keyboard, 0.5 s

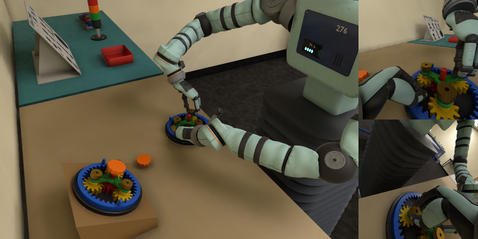R 39 567 822, 0 100 1, 76 0 -65, 11, tips 11 32 102, 18 55 104, 3 56 104. L 23 607 732, 9 73 68, 99 1 -14, 0, tips 18 -36 103, 15 -41 103, 5 -37 55. Base. Camera 620, 0 60 80, 100 0 0

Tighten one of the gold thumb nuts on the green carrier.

R> d1 e8 z7 thumb -5 -26 10 index 1 16 5 middle -1 9 2 L> f1 s1 z3 thumb -3 12 4 index -2 -13 4 middle 0 1 7
